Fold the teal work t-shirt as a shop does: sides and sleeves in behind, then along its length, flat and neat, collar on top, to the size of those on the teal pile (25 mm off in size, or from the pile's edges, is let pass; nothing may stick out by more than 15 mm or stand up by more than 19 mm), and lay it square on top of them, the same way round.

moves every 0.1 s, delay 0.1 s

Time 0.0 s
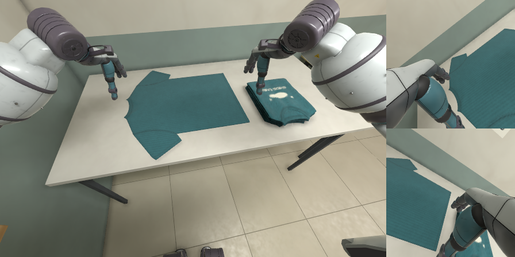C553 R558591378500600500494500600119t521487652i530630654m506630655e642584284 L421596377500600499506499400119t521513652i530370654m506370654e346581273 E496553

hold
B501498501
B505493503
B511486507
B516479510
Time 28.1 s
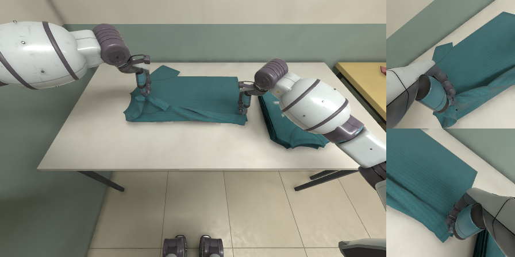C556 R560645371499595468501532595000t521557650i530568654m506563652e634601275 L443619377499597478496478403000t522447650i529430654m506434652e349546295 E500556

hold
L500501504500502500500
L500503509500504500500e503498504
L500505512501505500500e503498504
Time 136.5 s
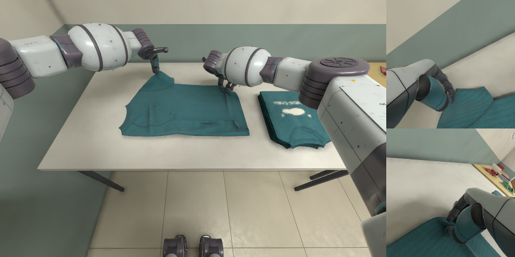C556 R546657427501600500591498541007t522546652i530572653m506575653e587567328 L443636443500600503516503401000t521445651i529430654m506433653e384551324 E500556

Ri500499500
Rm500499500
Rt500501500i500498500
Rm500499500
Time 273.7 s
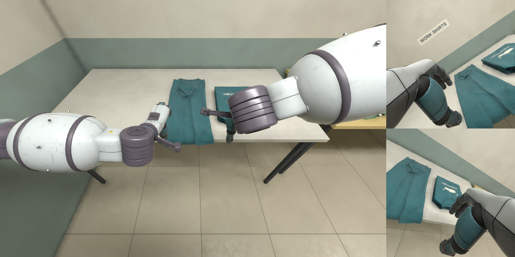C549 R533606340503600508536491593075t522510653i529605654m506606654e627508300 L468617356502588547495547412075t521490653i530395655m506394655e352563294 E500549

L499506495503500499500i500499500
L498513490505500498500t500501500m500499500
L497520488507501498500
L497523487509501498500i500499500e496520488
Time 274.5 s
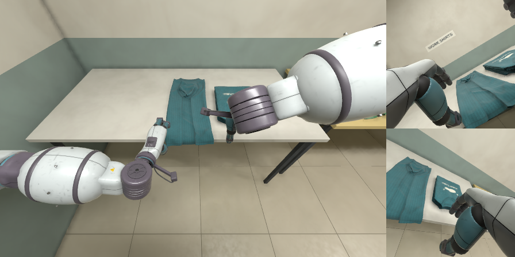C549 R533606340503600508536491593075t522510653i529605654m506606654e627508300 L466633346509575566497566425078t521491653i530393655m506393655e350579285 E500549

L497532487513502497500t500501500e503526488
L498532489513502497500e505525491
L498532492513502497500e507524494
L499529495513502498500e509522496
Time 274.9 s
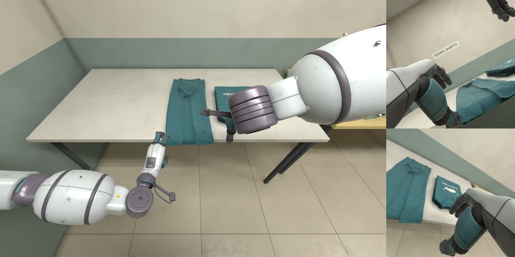C549 R533606340503600508536491593075t522510653i529605654m506606654e627508300 L465645342514560579499580440079t521492653i530392655m506392655e352589281 E500549

L500529497512502498500e511522498
L500526499512502498500e512520500
L500524501511502499500e512518502
L500522502510502499500e512517502
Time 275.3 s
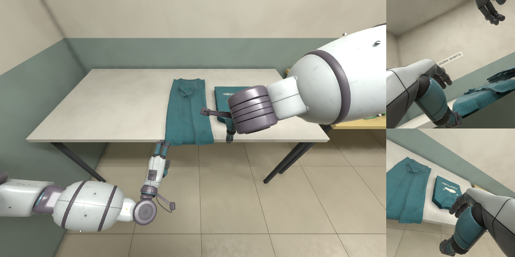C549 R533606340503600508536491593075t522510653i529605654m506606654e627508300 L465656342518544588499589455079t521492653i530392655m506392655e357598281 E500549

L501520502509502499500e512516502
L500517503508501500500e512514503
L500515504507501500500e511511503
L501513505506501499500
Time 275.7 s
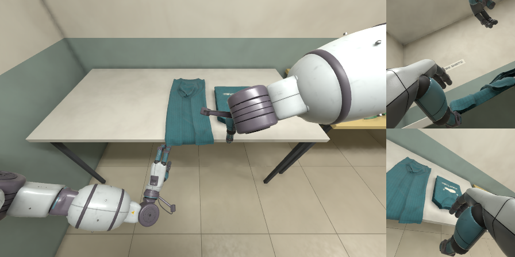C549 R533606340503600508536491593075t522510653i529605654m506606654e627508300 L466664343521532592499594467079t521492653i530392655m506392655e362605282 E500549

L501510505505501500500
L501508504503501500500
hold
L500501501501500500500
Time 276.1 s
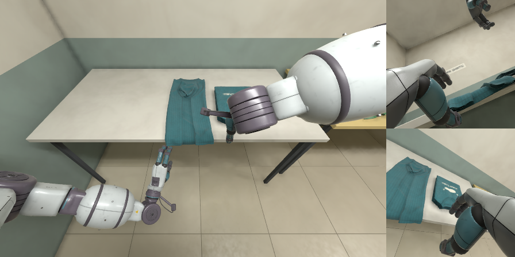C549 R533607340503600508536491593075t522510653i529605654m506606654e627508300 L466667345523527594500596472079t521492653i530392655m506392655e365607282 E500549

hold
hold
hold
R499501500
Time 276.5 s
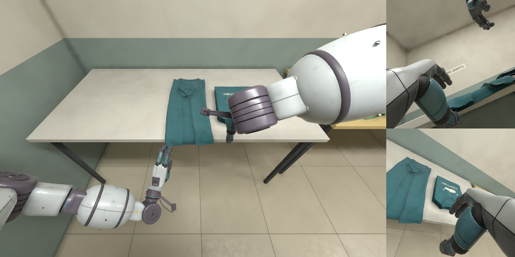C549 R533607340503600508536491593075t522510653i529605654m506606654e627508300 L466667345523527594500596473079t521492653i530392655m506392655e365608283 E500549

R497503499499501502500
R494506498498502505500
R492509496497502507500e503506500
R489511494496503509500e502507501
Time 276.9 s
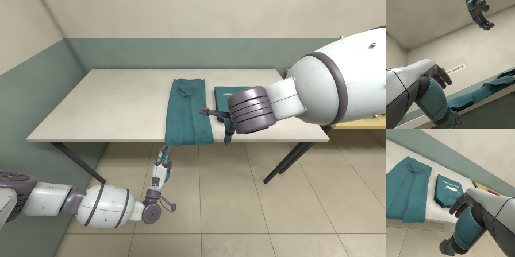C549 R530609339497600505538496592075t522510653i529605654m506606654e627510301 L466667345522527594500596473079t521492653i530392655m506392655e365608282 E500549

R485513493495504512500e503510501
R482516492494505514500e505515501
R480517491492507516500e505516501
R477517489491508518500e504517501
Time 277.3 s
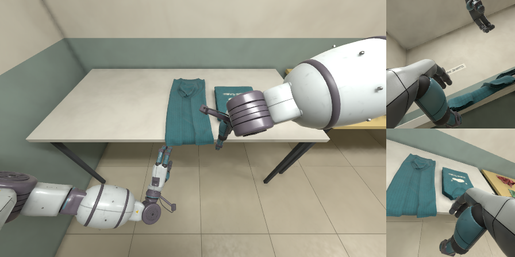C549 R522616335477597497545513588075t522510653i529605654m506606654e628516301 L466667345522527594500596473079t521492653i530392655m506392655e365608282 E500549

R474517488490509520500e506519500
R472518486488511522500e506522500
R471516485486513523500e507524499
R470514484484515524500e508526498
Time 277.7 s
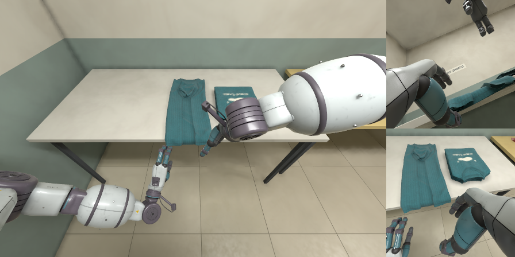C549 R508623329447584487550543575075t522510653i529605654m506606654e630525302 L466667345522527594499596473079t521492653i530392655m506392655e365608282 E500549

R469510486483517525500e508525497 L500499501500500500500
R469510486481519526500e509529496 L500501499
R469506487479520527500e508529495
R471503488477521527500e509530493
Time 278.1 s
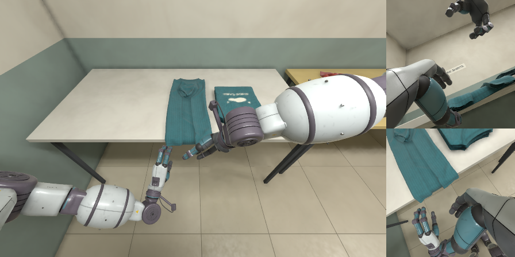C549 R493625322416553487543579544075t522510653i529605654m506606654e632537302 L466667345522527594499596472079t521492653i530392655m506392655e365608282 E500549

R473500492475523527500e509531492
R476498495473524528500e509531490
R479496497471524528500e509531489
R483494500469524527500e508530488
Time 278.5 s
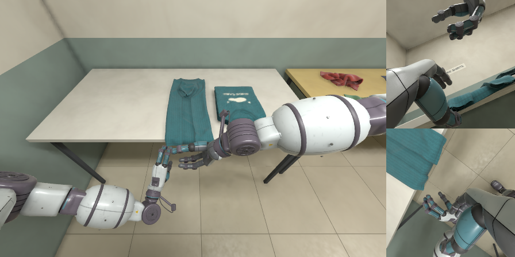C549 R481623321401513508513599497075t522510653i529605654m506606654e635550298 L466667345522527594499596472079t521492653i530392655m506392655e365607282 E500549

R486494503467524527500e507530488
R489493505466523527500e506528488
R493494506465522527500e505526489
R497494507465522527500e504523490
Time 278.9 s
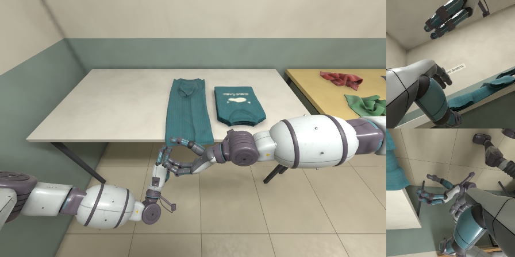C549 R476619325410487542466581452075t522510653i529606654m506606654e638563293 L466667345522527594499596472079t521492653i530392655m506392655e365608282 E500549

R499494507464521527500e502521492
R501494506464519527500e501520492
R503495507465517527500e500519493
R506497509465516528500e499518494
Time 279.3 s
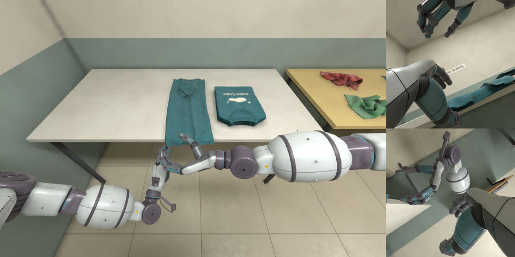C549 R478616330434488574426527438075t522510653i529606654m506606654e638572290 L466667345522527594499596473079t521492653i530392655m506392655e365607282 E500549

R509499510466516528500e499518494
R513502510468515528500e499517494
R515504510470515527500e499517493
R517506510472515527500e498517493
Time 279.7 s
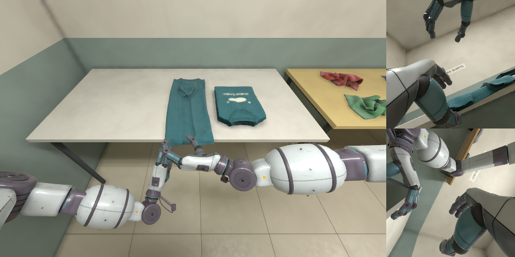C549 R484617335454506589416465459075t522510653i529606654m506606654e638578287 L466667345522527594499596472079t521492653i530392655m506392655e365607282 E500549

R520508510474515527500e498517493
R522511509476514526500e499516493
R523512508478514525500e499515493
R523512506481514524500e498515494
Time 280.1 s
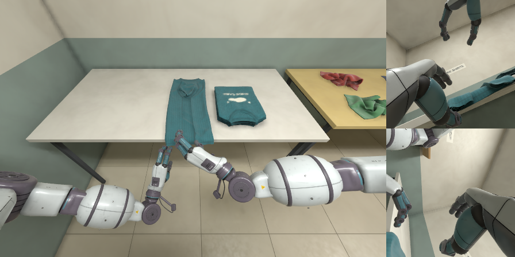C549 R494622339467526591433426496075t522510653i529606654m506606654e638585284 L466667345522527594499596472079t521492653i530392655m506392655e365607282 E500549

R523513505483514522500e498514494
R524514504485513520500e498513494
R523513502487513519500e498512494
R522514501489513518500e497512495
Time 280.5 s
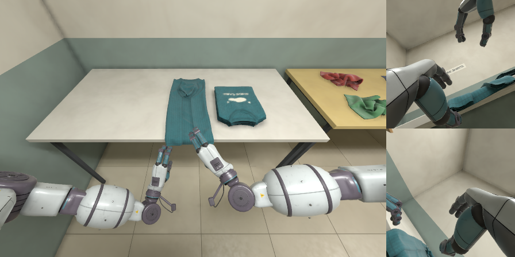C549 R504629341473538589462411526075t522510653i529606654m506606654e638589281 L466667345522527594499596472079t521492653i530392655m506392655e365607282 E500549

R521512500491512516500e497510496
R519512499492510513500e498509496
R517511498493509511500e499508496
R515508498495509510500e498507497
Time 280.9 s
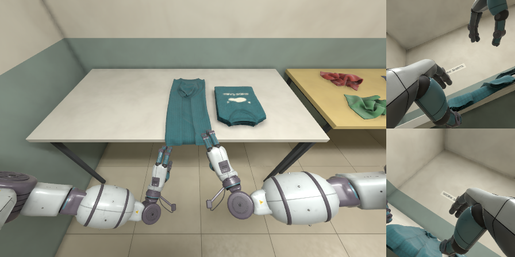C549 R513634340477544587487410542075t522510653i529606654m506606654e637593279 L466667345522527594499596472079t521492653i530392655m506392655e365607282 E500549

R513507498496507508500e498505498
R510506499497505506500e499505498
R507504499498504504500e499504499
R504502499499503502500
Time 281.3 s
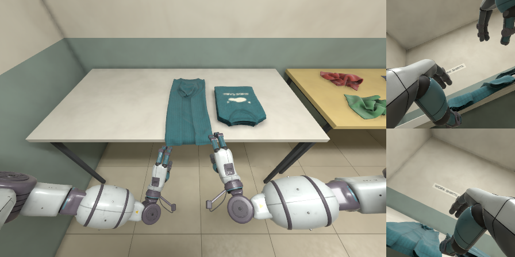C549 R518636339480546587499412547075t522510653i529606654m506606654e637594277 L466666345522527594499596472079t521492653i530392655m506392655e365607282 E500549

hold
hold
hold
R499513500502500500500t500498500i500502500m500501500 L500501500t500502500i500498500m500499500
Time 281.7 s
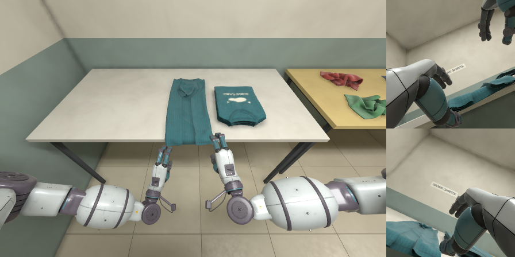C549 R518637339481546587500412547075t522510653i529606654m506606654e637595277 L466666345522527594499596473079t521492653i530392655m506392655e365607282 E500549

R498526501505500500500e489515502 L501502500m500498500
R497531502506500500500t500497500i500503500m500503500e485518503 L501503501t500502500i500498500m500498500
R497528503505500500500t500499500i500501500m500502500e485517503 Lt500502500i500498500m500498500
R497528502504500500500t500497500i500503500m500503500e486517502 L500502501t500502500m500498500
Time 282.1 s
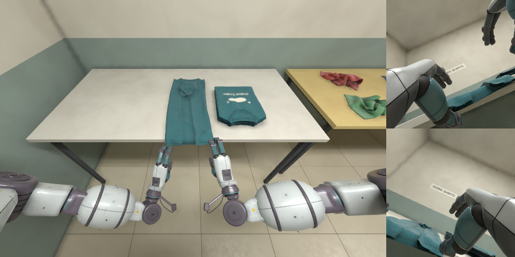C549 R517649340481539590500408540080t521508653i529608654m506608654e631602278 L466668345522527594500596473083t521494653i530390655m506390655e365608282 E500549

R497527503504500500500t500499500i500501500m500501500e486516502 L501502501i500498500m500498500
R497524503504500500500t500497500i500503500m500503500e486515502 L501501501t500502500
R498522504504500500500t500499500i500501500m500501500e487513502 L501502502i500498500m500498500
R498521505503500500500t500497500i500503500m500503500e488512502
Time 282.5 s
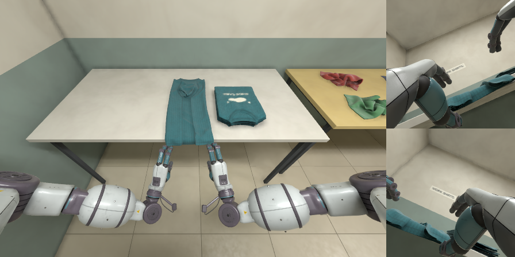C549 R516659342481533592501406534085t521506653i529611654m506611654e625609280 L467668346522527594499596472087t521496653i530388655m506388655e366609283 E500549

R498518505503500500500t500499500i500501500m500501500e489510502 L500501502t500501500
R499515505502500500500t500497500i500502500m500502500 L500501503
R500511505502500500500t500498500 L501501503
R499508505 L501501503
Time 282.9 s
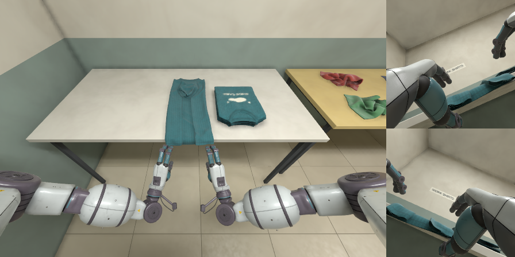C549 R516666345480529594501405530089t521503653i530612654m506612654e622612280 L467669347522527594499596473089t521497653i530387655m506387655e367609283 E500549

R499505506501500500500 L500501504
R500503510 L500500507
R501503513 L500500511
R501502517 L500500515e503497507
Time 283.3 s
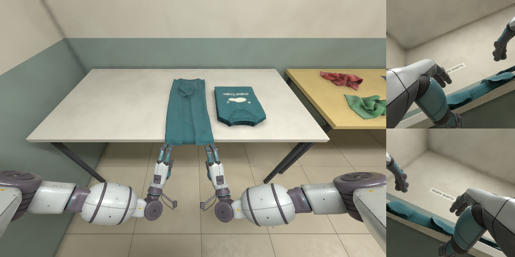C549 R515668349480528594501404529089t521503653i530613654m506613654e620613281 L467669350522527594500596473089t521497653i530387655m506387655e367609284 E500549

R500501520e495497509 L500500517e504497509
R500501522501500500500e494497510 L500500520e504497508
R500501524e494498509 L500500522e505498507
R500501525e494498508 L500500523e505498507
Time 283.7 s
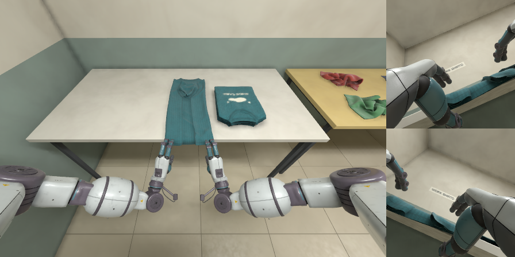C549 R515668358480527594501404528089t521503653i530613654m506613654e618612285 L467669359522527594500596473089t521497653i530387655m506387655e369607287 E500549

R500501525e494497508 L500500523e505498507
R500501524e494497507 L500500523e505498507
R500501522e494498507 L500500521e505498507
R500501520e495499506 L500500518e505498507
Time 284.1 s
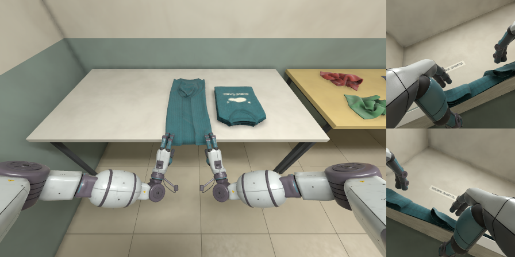C549 R516669369480527594501404528089t521503653i530613654m506613654e615611288 L467669369523527594500596473089t521497653i530387655m506387655e372607291 E500549

R500501518e495499506 L500501516
R501501515 L500501513
R501502512t500501500 L500501511
R500502511 L500501509
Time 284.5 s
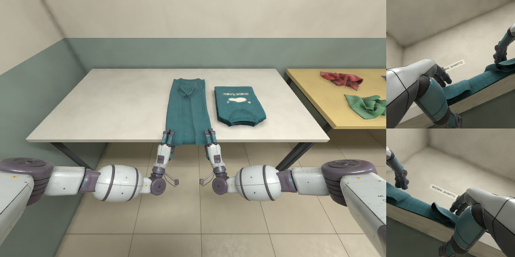C549 R516669376480527594501404528089t521503653i530613654m506613654e613611290 L467670375522527594500596473089t521497653i530387655m506387655e373606293 E500549

R500502511i500499500m500499500 L500502509t500499500i500501500m500501500
R500503510t500501500 L500503508t501498500i500502500
R500503508t500502500i500498500m500498500 L500503507t501500500i500501500
R500503505t500504500i500497500m500499500 L500503504t500499500i500501500m500501500
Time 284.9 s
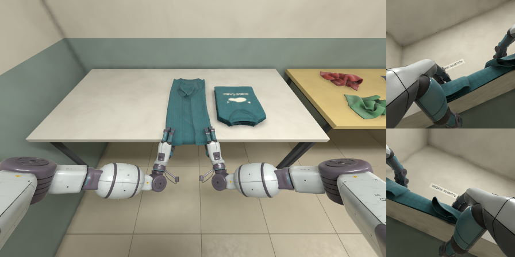C549 R516670380480527594501404528087t521504653i530612654m506612654e611611291 L468671379522527594500596473087t521495653i530389655m506388655e375607293 E500549

R500503503t500501500i500498500m500499500 L500504502t500495500i500503500m500502500
R500504501 L500505501t500501500i499500500m500501500
R500505501t500501500m500499500 L500504501t500496500i500503500m500502500
R500505500t500501500 L500504501t500501500i500501500m500501500
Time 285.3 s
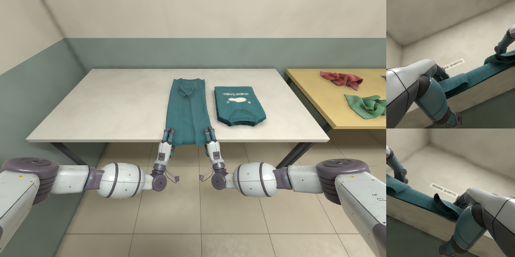C549 R516672381480527594501404528084t521506653i529610654m506611654e610612291 L467673379522527594500596473084t521494653i530390655m506389655e376608293 E500549

R500504500e496500502 L500505500i500501500
R500503500m500499500e497499503 Lt500501500i500499500
L500502500
R500502500m500498500
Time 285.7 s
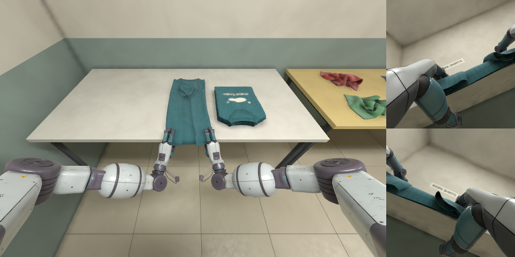C549 R516673381480527594501404528085t521506653i530611654m506612654e609612292 L467674380522527594500596473083t521494653i530390655m506390655e377609293 E500549

R500501500
R500501499m499496500 L500500499
R500501498i501498501 Lm500501500
R500501497 L500501498
R500501496m500495500
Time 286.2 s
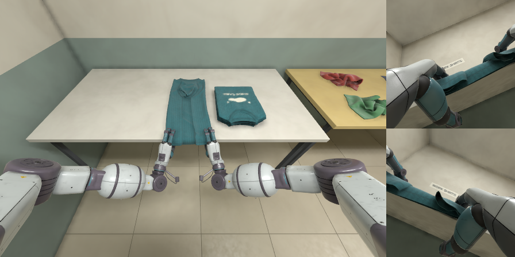C549 R516673381480527594501404528084t521506653i530611655m505612654e610612292 L467674379522527594500596473083t521494653i530390655m506389655e377609293 E500549

R500501494i500497500 L500500497
R500501493 L500500496m500502500
R500502493 L500500496e500498501
R500502492m501495500 L501500496e500498502
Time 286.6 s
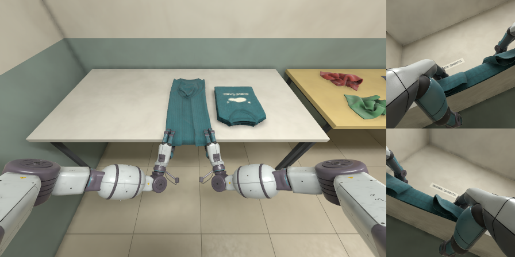C549 R516673378481527594501404528084t521506653i530610655m505611655e610613291 L467674378522527594499596473083t521494653i530390655m506389655e376609293 E500549

R500502491 L501500496
R500502491 L500501495
R501501494 L499500497
R501502497m500494499 Lm500502499
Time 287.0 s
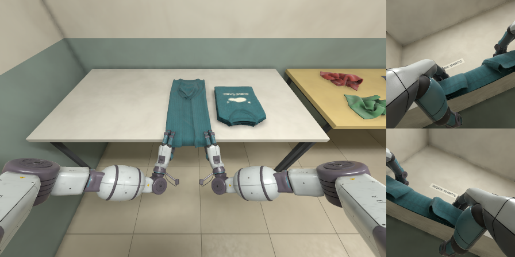C549 R516673375481527594501404528084t521506653i530610655m506611655e611613290 L467674376522527594500596473083t521494653i530390655m506390655e376609293 E500549

Ri499497499 L500500500
R500502499
hold
Ri500498500
Rm499495500
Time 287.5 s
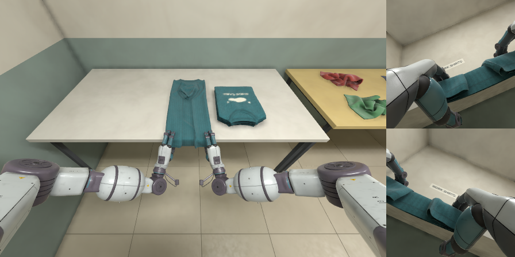C549 R516673375481527594501404528083t521506653i529609654m506610654e611613290 L467674376522527594499596473083t521494653i530390655m506390654e376609293 E500549

hold
Rt500498500i500500501m499496500 L500500501t500502500i500498500m499500501
R500500501t500497500i500502501m500498500 L500498502
R500499503t500498500i500500501m500497500 L500495503t500503500i500498500m500498501
R501498504t500497500i500503500m500500499 L499494503
R501497503t500498500i500502500 L499495503
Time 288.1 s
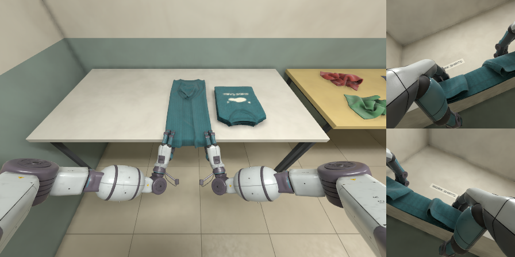C549 R516673376480527594501404528085t521504653i530611655m505609654e612613290 L467673376522527594499596473087t521496654i530388655m505389655e375608293 E500549

R500496502t500497500i500504500m500503500 L500495502
R500496502t500499500i500502500m500503501 L500495501
R500497501m500503501 L500496501t500499500
R500497500t500502500i500499500m501500500 L500497500i500502500m500502500
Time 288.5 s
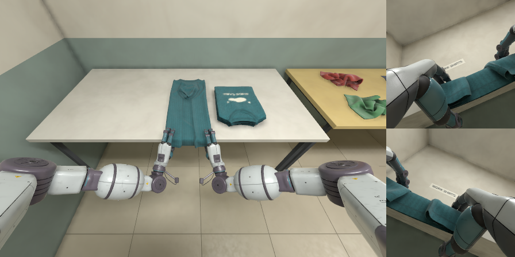C549 R516671377481527594501404528091t521502653i530614655m505612654e612612290 L467671377522527594499596472088t521496654i530388655m506388655e374607293 E500549

R499497499t500501500i500501500 L500497499i500501500m500500499
R500498499t500505500i500498500m500498500 L500497499t500496500i500503500m500502499
R500498498t500501500i500499500 L500498498t500499500i500501500
R500498498t500504500i500497500m500495500 L500498498t500497500i500504500m500505500
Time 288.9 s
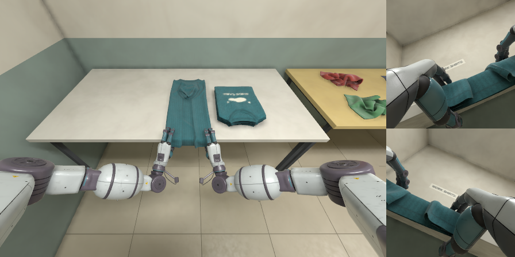C549 R516670376481527594501404528087t521505653i530613655m506611654e613611290 L467669377522527594500596473084t521494653i530390655m506390654e373606293 E500549

R500498497t500504500i500496500m500495500 L500498497t500496500i500505500m500505500
R500497497i500495500m500495500e501497502 L500498497m500505500
R500497496t500504500m500496500 L500498496t500496500i500504500m500504500
R500498495t500504500i500496500m500495500 L500498495t500497500i500505500m500504500
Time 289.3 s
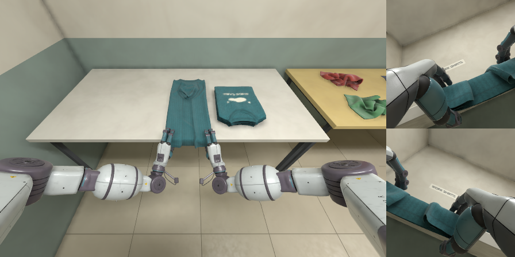C549 R516669375480527594501404528078t521509653i530609655m506606655e614610290 L467668375522527594500596473075t522491653i530395655m506395654e372606292 E500549

R500499494t500504500i500496500 L500498494t500496500i500504500e499497501
R500498494t500504500i500496500m500495500 L500498494t500496500i500504500m500504500
R500497494t500504500i500496500 L500497495t500496500
R500498493t500504500i500496500m500496500 L500499493t500496500i500504500m500504500
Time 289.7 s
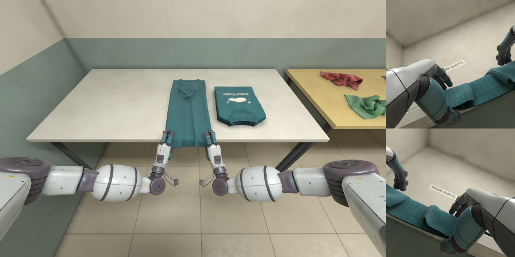C549 R516668372481527594501404528069t521513653i529604655m506600655e615611289 L467667373522527594500596473066t522486653i530400655m506400654e372605292 E500549

R500497493t500504500i500496500m500497500 L499498493t500496500
R500497493t500504500i500496500m500496500 L500498493t500496500i500504500m500504500
R500497493t500504500i500495500 L500498494t500496500i500503500
R500497494t500504500i500495500m500496500 L500498494t500496500i500504500m500505500
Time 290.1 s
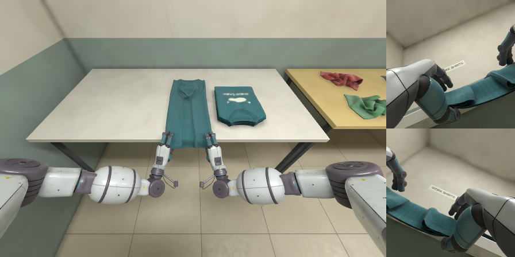C549 R516667369480527594501404528059t521518653i529599655m506596655e616610288 L467666370522527594500596473057t522482653i530404655m506404654e370605291 E500549

R500498494t500504500i500495500m500496500 L500498495t500496500i500504500
R500498494t500504500i500494500m500495500 L500498495t500496500i500505500m500505500
R500498494t500504500i500494500m500496500 L500498496t500496500i500505500m500504500
R500497495t500504500i501494500m500495500e501498502 L500498497t500495500i500505500m500505500
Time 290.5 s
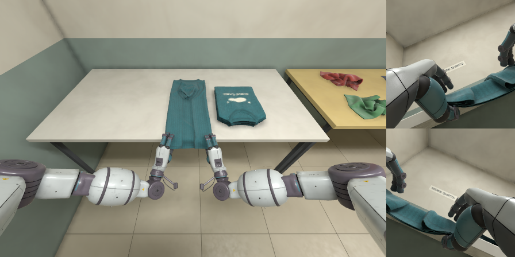C549 R516665367480527594501404528048t522523653i529592655m506591655e617610287 L467665368522527594500596472047t522477653i530409655m506409654e369605290 E500549

R500498496t500504500i501494500m500496500 L500498497t500495500i500504500m500504500
R500498497t500506500i500494500m500495500 L500498498t500495500i500505500m500505500
R500498498t500504500i500495500m500495500 L500497498t500495500i500505500m500505500
R500498498t500505500i500495500m500495500 L500498498t499495500i500505500m500505500
